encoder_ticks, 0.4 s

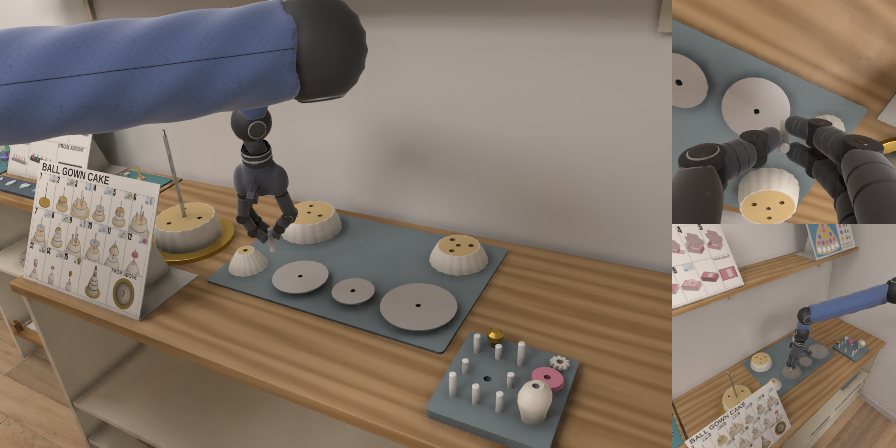R joints 89 44 -106 101 -64 -6 35, 792 -238 159, 13 12 -99, -35 93 7, 3, tips 0 -14 177, 15 10 178, -15 13 178. Torso joints 910. Base. Camera -64 -999 788, 72 49 -49, 52 -85 -10
3059,2554,845,3195,1317,1976,2441,3,0,-14,177,15,10,178,-15,13,178,910,0,0,2048

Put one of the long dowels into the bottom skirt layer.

3063,2455,852,3165,1313,1986,2443,1,0,-13,176,15,11,178,-15,11,177,904,0,0,2048
